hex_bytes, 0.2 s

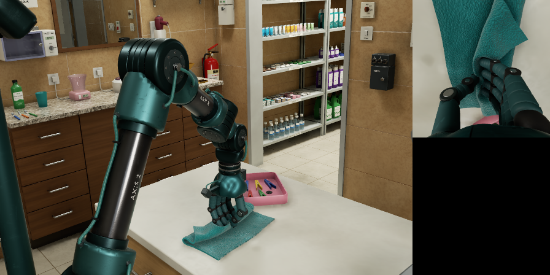R 38 588 1089, -2 100 2, -76 -3 65, 3, tips 0 -13 145, 35 5 146, 12 8 147, -12 8 147, -35 6 146. Camera 625, -1 30 95, 100 5 0

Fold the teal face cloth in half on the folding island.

8017D3801800800800FFF800800800800800800800800800800800800800800800
